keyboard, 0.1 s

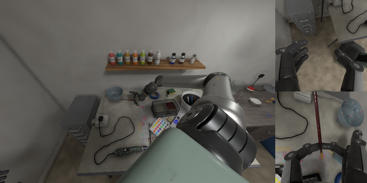R -29 625 552, -57 80 17, -20 -33 92, 1, tips 0 -11 129, 23 87 142, 0 8 130, -23 79 145. L -560 573 34, 15 81 57, 97 0 -25, 70, tips 0 45 145, 23 -43 147, 0 -42 146, -23 -42 147. Base. Head -43 43. Camera 806, 0 68 73, 100 0 0

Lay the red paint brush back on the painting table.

R> d3 f7 w2 i2 q6 l3 x1
